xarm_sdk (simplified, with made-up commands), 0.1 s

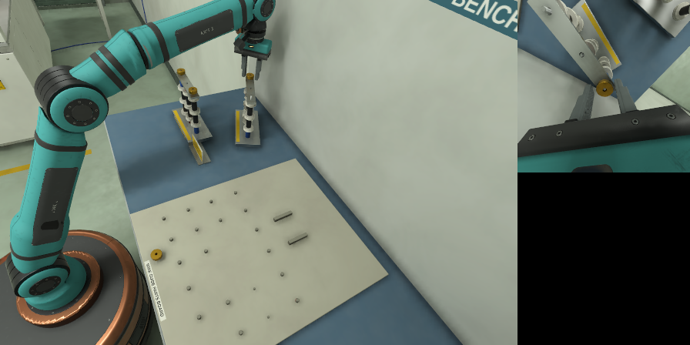R 892 4 199, 0 0 -100, -53 85 0, 36. Base. Camera 304 -654 701, 48 45 -75, 76 -64 10
arm.set_servo_cartesian([891.8, 3.9, 199.2, 179.8, -0.1, -147.8])
arm.set_gripper_position(279)
base.move(0.0, 0.0, 0.0)

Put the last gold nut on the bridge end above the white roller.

arm.set_servo_cartesian([881.5, -1.9, 219.7, 179.7, -0.2, -147.3])
base.move(-0.1, -0.2, 0.0)
